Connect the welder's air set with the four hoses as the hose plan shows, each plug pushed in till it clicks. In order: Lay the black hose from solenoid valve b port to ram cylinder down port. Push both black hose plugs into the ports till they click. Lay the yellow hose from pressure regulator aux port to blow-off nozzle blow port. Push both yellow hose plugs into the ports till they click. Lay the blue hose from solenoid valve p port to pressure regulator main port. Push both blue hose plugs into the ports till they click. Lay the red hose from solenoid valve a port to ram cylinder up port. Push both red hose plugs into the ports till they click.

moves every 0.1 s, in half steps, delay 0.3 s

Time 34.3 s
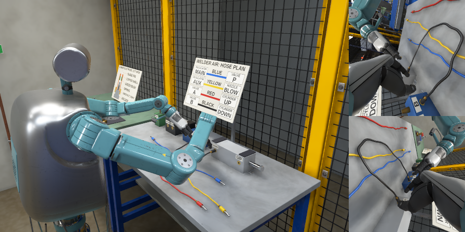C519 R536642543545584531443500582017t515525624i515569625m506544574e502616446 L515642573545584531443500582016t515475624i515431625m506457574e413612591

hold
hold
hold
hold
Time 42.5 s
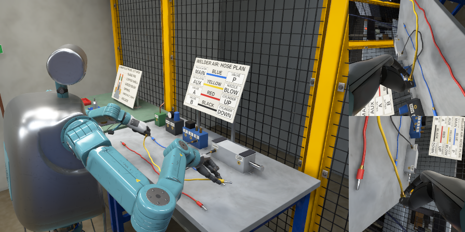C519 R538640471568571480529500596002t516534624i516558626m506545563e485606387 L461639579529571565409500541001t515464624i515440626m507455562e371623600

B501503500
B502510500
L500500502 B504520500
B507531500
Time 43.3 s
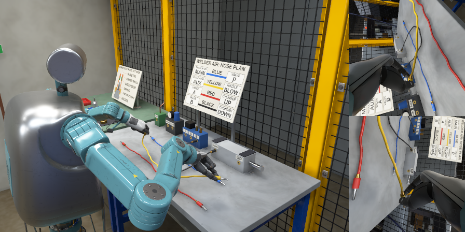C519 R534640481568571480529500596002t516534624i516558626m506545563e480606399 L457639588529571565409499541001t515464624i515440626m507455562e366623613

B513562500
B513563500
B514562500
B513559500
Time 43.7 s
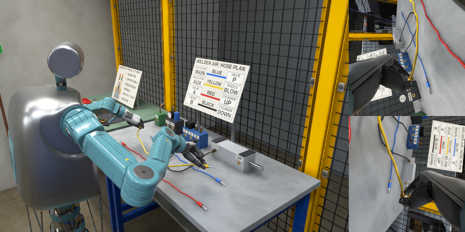C519 R524640505568571480529500596002t516534624i516558626m506545563e470606424 L447640613529571565409499541001t515464624i515440626m507455562e355623637

B512555501
B511549501
B509542500
Lt500492498 B507533500
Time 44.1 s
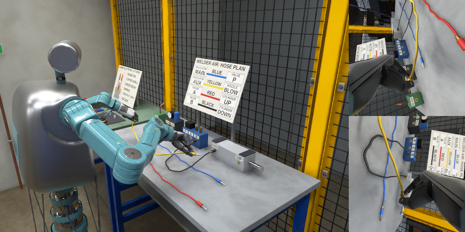C519 R513640531568571480529500596002t516534624i516558626m506545563e459606450 L436640639529571565409500541001t515464624i515440626m507455562e345623663

B505523500
B503513500
hold
Rt500510497
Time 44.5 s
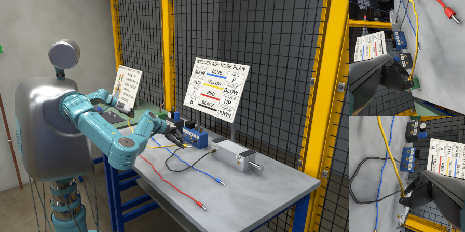C519 R506639548568570480528500596002t516534624i516558626m506545563e453606464 L429640656529571565409500541001t515464624i515440626m507455562e338623678

hold
hold
hold
hold
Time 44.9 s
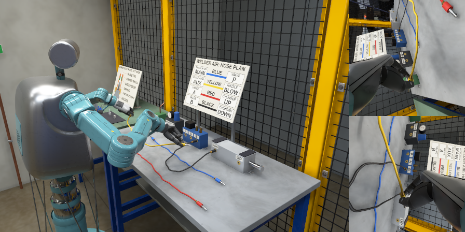C519 R505640549568571480528500596002t516534624i516558626m506545563e453606465 L428639657529571565409500541001t515464625i516440626m507455562e338623678

R496500509500496500500 L502500501500502500500
R492502525500492500500 L505502505500504500500
R483504546500486500500 L511504510500508500500
R477506564500480500500 L516508513500512500500
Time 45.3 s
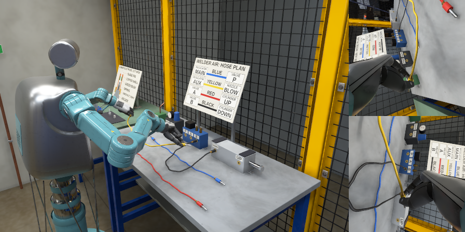C519 R505640550568571480528500596002t515534624i516558626m506545563e453606466 L428640657529571565409500541001t515464625i516440626m507455562e338623679

R473508579500476500500 L518508516500516500500
R469508590500472500500 L521508519500518500500
R467508597500470500500 L524508521500518498500
R467508597500468500500 L524508521500518498500
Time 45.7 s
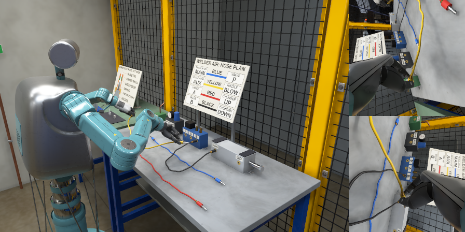C519 R501641561570571488517500599002t515534624i516558626m506545563e456615474 L431641659533571563412499547001t515464625i516440626m507455562e336621680

R466510595502468500500 L523510519498520500500
R466510595502470500500t501511496 L521510519498520500500
R466508595500470500500t501510497i501492498 L521510519500520500500
R467508597500468502500 L523510519500518500500
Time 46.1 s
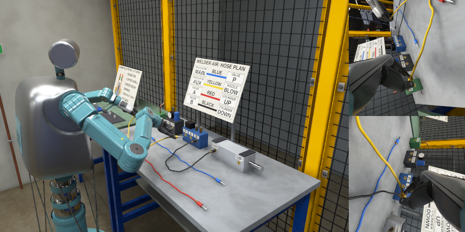C519 R494643582571571504494501600002t515534624i516558626m506545563e459624489 L437643663541571558419500559001t514464625i516440626m507455562e334618682

R466508595500468502500t502512496i502489496 L523510519500518500500
R466508595500470500500t502513495i502487495 L523510519500518500500
R466510595502470500500t503515495i503485495 L521508519500518498500
R468510595502470501500t503518494i503484494 L521510519500518498500
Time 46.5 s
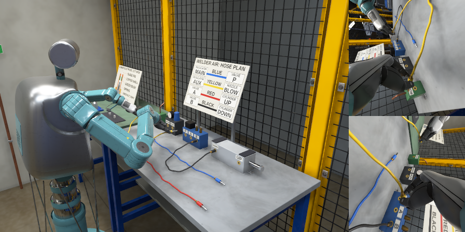C519 R486645606567571522469500595002t514535624i516558626m506545563e462627505 L443645668550571550429500571001t514464625i516440626m507455562e335615683

R474514585500474502500t503519493i503482493 L521514519500516500500
R481518571500478500500t504520493 L523518517500514500500
R492528551500484500500 L520528515500510500500
R503534534502490500500 L517534512
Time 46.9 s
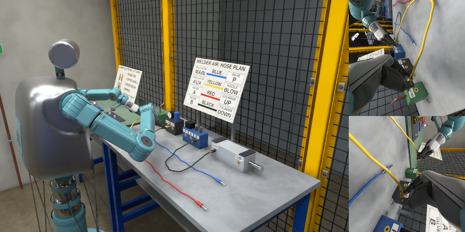C519 R479647627561571535450500587001t514535624i516557626m506545563e463627520 L447648672556571543439500579001t514464625i516440626m507455562e337612684

R509536520 L515536511500502500500
R511532512t503514495i502487495 L512534507
R507526504t502509497i501492497 L508526506
R505516503 L505516503
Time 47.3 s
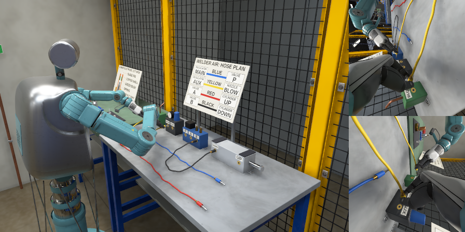C519 R479653635558570540443500582001t515535624i516557626m506545563e462627527 L451653674558571541443500582001t514464625i516440626m507455562e341614683

R502506501t503509497
L500502500
hold
hold
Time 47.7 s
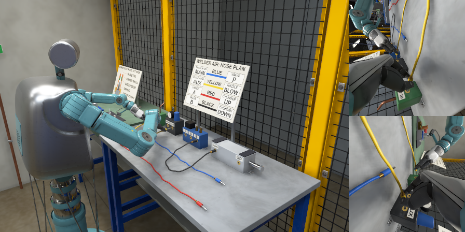C519 R480658636558570541443500582002t515535624i516558626m506545563e461628528 L453658675558571540443500582001t514464625i516440626m507455562e342615682

hold
hold
hold
L500498498
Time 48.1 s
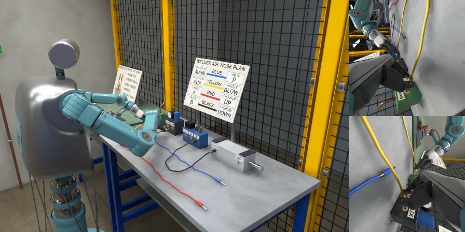C519 R480658636558570541443500582002t516534624i516558626m506545563e461628528 L453658675558571540443500582001t514464625i516440626m507455562e342615682

hold
hold
hold
Lt502491497
hold
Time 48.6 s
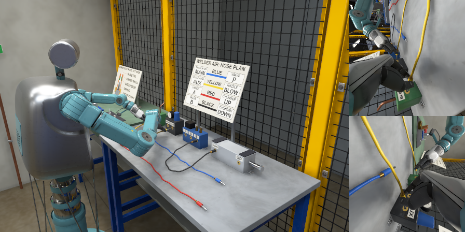C519 R480658636558570541443500582002t516534624i516558626m506545563e461628527 L453658675558571540443500582001t514464625i516440626m507455562e342615682

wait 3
R500500500498500500500 L502500500
R503498503497500503500 L506500500499500502500
R506498507495500505500 L512498499497500505500
R509498512496500507500 L516496500497500505500
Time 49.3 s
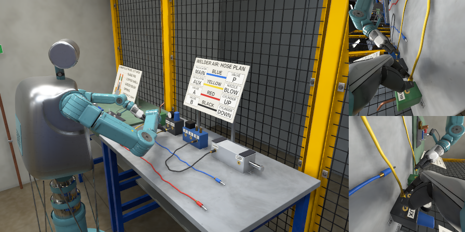C519 R480658636558570541443500582002t516534624i516558626m506545563e461628528 L453658675558571540443500582001t515464624i516440626m507455562e342615682

R512496514496500507500 L519494501497500505500
R512496514497500505500 L517496504
R511500510499500502500t500510497 L514498507
R508500506 L510500506
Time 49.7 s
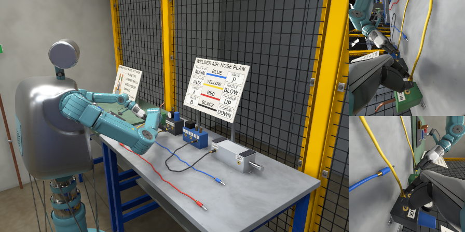C519 R482657638555574538443500582002t516534624i516558626m506545563e462626531 L456658675556573539443500582001t515464624i516440626m507455562e347615682

R507500504 L507500504
hold
hold
hold
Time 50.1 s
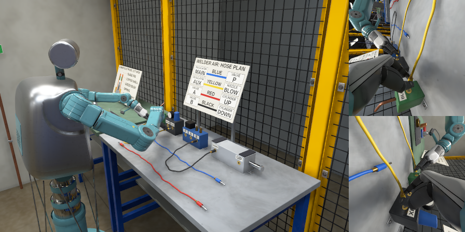C519 R484657640554575537443500582002t515534624i516558626m506545563e462624534 L458657676555574539443500582001t515464624i516440626m507455562e349615681

R502500500 L499500502
R505500497 L500500506
R507500496 L502500508
R508500498 L502502508
R508502500 L501504506
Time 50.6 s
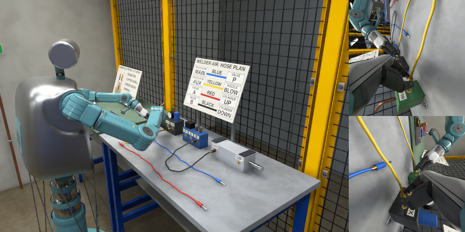C519 R484657640554575537443500582002t515534624i516558626m506545563e462624533 L458657677555574539443500582001t515464624i516440626m507455562e349615681

R504504501t502507498i501494498 L503504503t502494498i501506498
R505502503t501502500i501498500 Lt500498499i500502499
Rt500499500i500501500 Lt500501500i500499500
Rt500499500i500501500 Lt500501500i500498500
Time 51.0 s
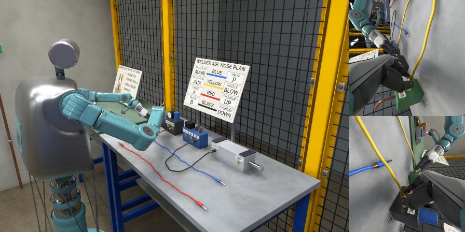C519 R485658640554575537443500582002t514535624i516558626m506545563e462624533 L459658678556574539443500582001t514464624i516440626m507455562e349615681

Rt499498500i499502500 Lt500502500i500498500
Rt499498500i499502500 Lt500502500i500498500
Rt500495500i499506500m500500502 Lt500506500i499495500m500500502
Rm500500504 Li499497500m500503504
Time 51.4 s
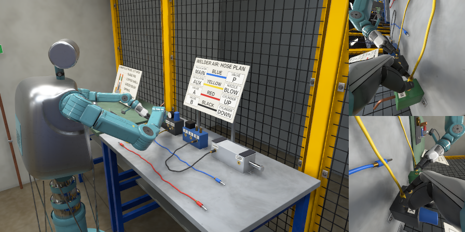C519 R486658640554575537443500582005t515533624i516560626m506545563e462624534 L459658678555574539443500582004t514466624i516439625m507455562e350615681

Rt501498500m500499504 Li500498500m500500505
Rm500499507 Lt501501500m500502506
R498500499499500502500t500499500 L500500498499500502500t501501500i500499500m500499507
R495502495492500510500t500499500m500501504 L495500497492500510500
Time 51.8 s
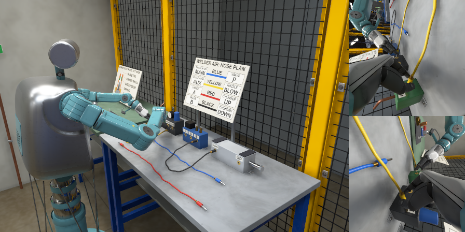C519 R486658640554575537443500582012t514528624i515565626m506545566e462624534 L459658678555574539443500582010t514471624i515435625m507457565e350615681

R492502492486500520500m500500502 L493502496485500520500
R490502492484500525500m500500502 L490502494482500525500m499500502
R490502492482500525500 L490502494482500527500
R495500495482500525500m500500502 L495500497482500527500
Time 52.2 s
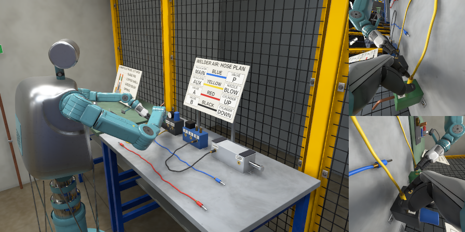C519 R485658639550579534443500582012t515528624i515566626m506544571e463622535 L458658677551578536443500582012t515472624i515434626m507457572e352614681

R500500500482500525500 L500498502482500527500m500500501
R503498503482500527500 L505498503482500527500
R505498503484500525500 L505498503482500525500
R502498501491500515500 L502498501489500515500
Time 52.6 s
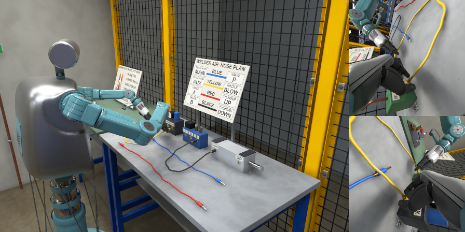C519 R483659637534591523443500582012t515528624i515566626m507544574e463618541 L456659676535591524443500582012t515472624i515433626m506457574e359611680

hold
L500500498
L501500498500500500500
hold
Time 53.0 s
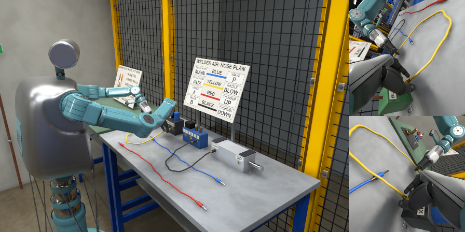C519 R483659638521597515443500582012t515528624i515566626m507544574e463615547 L456659676521597514443500582012t515472624i515433626m506457574e366609678

L500500500
hold
R502500500498500499500t500502500i500495499 Lt500497500i500503500
Rt501504500i501493499 Lt500495500i500506500
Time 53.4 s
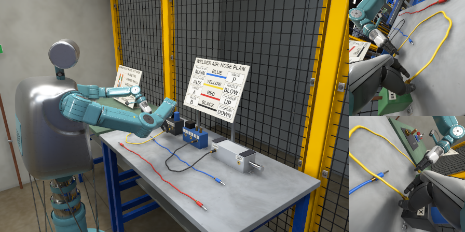C519 R483659638521597515443500582012t515528624i515566626m507544574e463615547 L456659676521597514443500582012t515472624i515433626m506457574e366609678

R500500500500500500500
Rt500504500i500495500 Lt500496500i501506500
Rt500503500i500497500 Lt500496500i501506500
Rt499503500i500496500 Lt500496500i501506500
Rt500504500i501496500 Lt500496500i501506500
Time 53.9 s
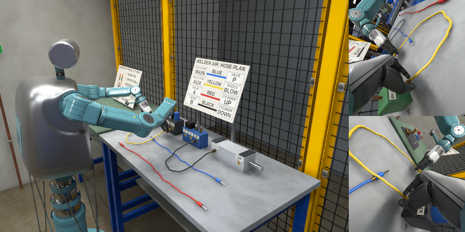C519 R483659637521597514443501582006t515531624i516560625m507544574e463614547 L456659676521597515443500582005t515468624i515439626m506457574e366609678

Rt500504500i501496500 Lt500495500i501506500
Rt500500501i500499500 Lt500496499i500505498
Rt500504499i500495498m500500499 Lt500492497i501509496m500500497
Rt501508497i501491496m500500497 L502500500t501484495i502516494
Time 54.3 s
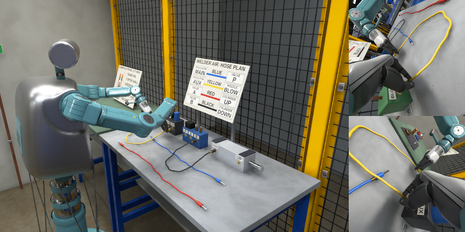C519 R483659637521597514443500582000t515535624i516556626m507544574e463614547 L456659676521597515443500582000t515465625i516444626m506457574e366609678

Rt501512495i502488495 Lm500500497
Rt501513496i502487496m500500497 Lm500500497
R499496502i502488496m500500497 L500496500m500500497
R499494504m500500497 L502494500m500500497
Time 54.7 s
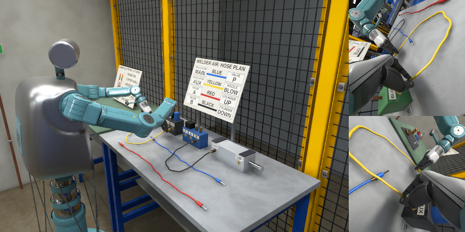C519 R483659637521597514443500582000t515535624i516555625m507544572e463614547 L456659676521597514443500582000t515464625i516446626m506457572e366609678

R501494504m500500497 L502494501
R503496503m500500497 L505496503m500500497
R505498505 L507498504
R508500506m500500497 L508498506
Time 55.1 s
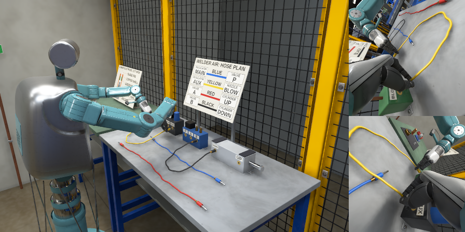C519 R483658638521597514443501582000t515536624i516554625m507544569e463614548 L456658676521597514443500582000t515464625i516446626m506457568e366608678

R510500506 L508498508m500500497
R512498507m500500497 L511498510
R514498507 L513500509
R517500508 L513500509m500499499
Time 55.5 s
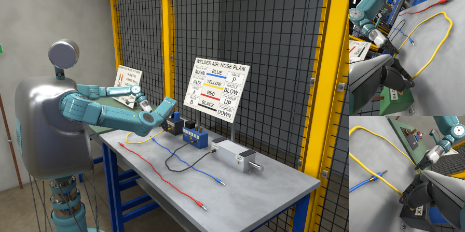C519 R483658638521597514443501582000t516536624i516554625m507544565e462613549 L457658676521597514443500582000t516464625i516446626m506457566e367608677

R515500509 L511500510
R517500508 L514498513
R519500510 L516500515
R521500509 L518500516
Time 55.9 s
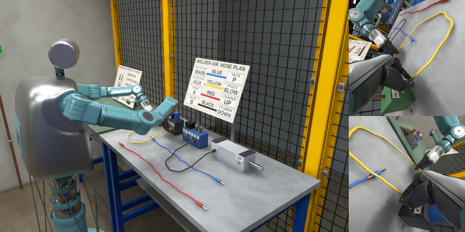C519 R485657639521597514443500582000t517536624i516554625m507544563e462612551 L459657677521597514443500582000t517464625i516446626m506456563e370607676

R521502509 L517500518
R523502511 L517500518
R523500511 L516502515
R518500508 L514500513
